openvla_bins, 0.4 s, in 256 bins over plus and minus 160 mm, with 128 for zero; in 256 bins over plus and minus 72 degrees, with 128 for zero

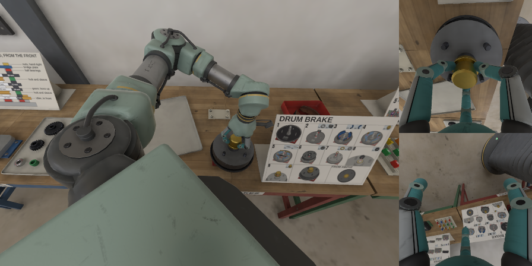R 523 249 91, 0 59 81, -67 -60 44, 142, tips 0 -82 147, 71 41 147, -71 41 147. L 147 31 642, -2 56 83, 45 75 -49, 40, tips 0 25 145, 23 -16 147, -28 -14 147. Base. Head 48 54. Camera 681, 0 -59 -81

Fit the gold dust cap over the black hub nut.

128 128 128 128 128 128 255 128 128 128 128 128 128 128 128 128 128 130 131 128 128 128 46 128 128 128 128 128 128 128 128 128 128 128 128 128 128
